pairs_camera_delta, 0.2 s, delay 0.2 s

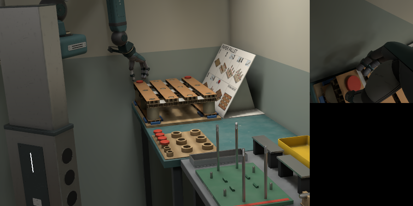R -80 -128 2206, 6 96 26, 72 -22 66, 46, tips 15 16 124, 21 77 126, 4 77 125. Base. Camera 563, -6 -97 -25

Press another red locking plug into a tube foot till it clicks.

position x=-21 y=+1 z=-19 rotation rx=-4.0 ry=-1.0 rz=+4.2 grip=+1 thumb thumb_x=+0 thumb_y=+0 thumb_z=+0 index index_x=+0 index_y=+1 index_z=+0 middle middle_x=+0 middle_y=+1 middle_z=+0
